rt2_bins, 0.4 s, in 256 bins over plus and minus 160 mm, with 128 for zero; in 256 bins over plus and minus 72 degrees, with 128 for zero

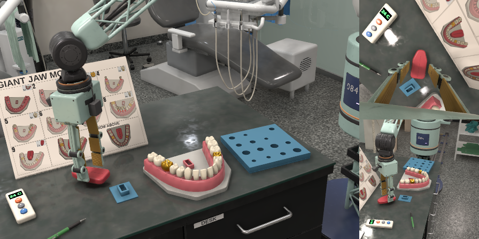R 1083 -45 55, 0 0 -100, -70 -71 0, 70. Base. Camera 1235 996 689, -35 -83 -45, -91 42 -6

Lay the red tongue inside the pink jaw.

0 128 128 121 128 128 128 153 128 128 128
